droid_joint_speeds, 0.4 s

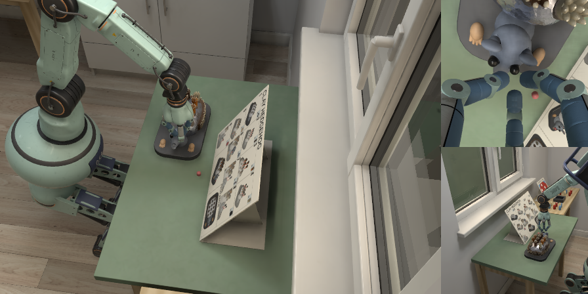R joints 7 -3 120 2 50 3, 360 -43 108, 0 0 -100, 98 -19 0, 14, tips 0 -15 147, 13 8 147, -13 7 146. Torso joints 85. Base. Camera 587 -961 1210, -6 62 -78, 99 13 2

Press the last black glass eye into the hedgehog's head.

[-0.03, 0.02, -0.02, -0.01, 0.01, 0.29, 1.00, 0.000, 0.020, 0.000, -0.018, -0.011, 0.000, 0.015, -0.008, 0.000, 0.000, 0.000, 0.000, 0.000]
